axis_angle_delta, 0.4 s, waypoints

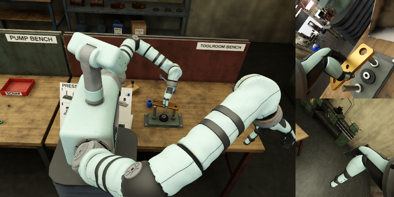R 508 -240 616, 0 0 -100, 100 0 0, 81, tips 13 -10 103, 18 89 104, 3 90 105. L 322 372 166, 0 2 -100, 24 97 2, 38, tips 13 -13 105, 18 -63 105, 4 -64 105. Base. Camera 176 -603 1083, 3 74 -67, 100 0 4

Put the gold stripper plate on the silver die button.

right position: 0.0 -0.1 0.0
left position: 0.0 1.4 -0.6; rotation: 0.00 -0.02 1.00 13.7; gripper: 2.3; thumb: 0.3 -3.4 -1.1; index: -0.1 2.3 -0.7; middle: 0.0 1.2 -0.3
base: 0.0 0.0 0.0
